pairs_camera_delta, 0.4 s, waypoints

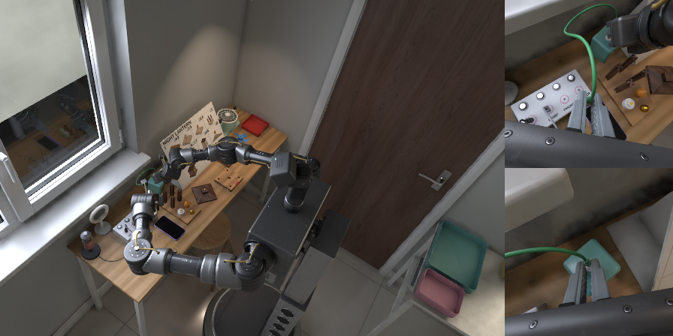R -477 44 2023, -51 14 85, 73 -45 51, 8. L -463 148 1817, -25 4 97, 97 -6 25, 9. Base. Camera 1744, 15 -64 -76

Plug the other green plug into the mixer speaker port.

R: position x=+0 y=+1 z=+2 grip=-4 | L: position x=+0 y=+0 z=+0 grip=-4 | base forward=+0 left=+0 turn_left=+0.0
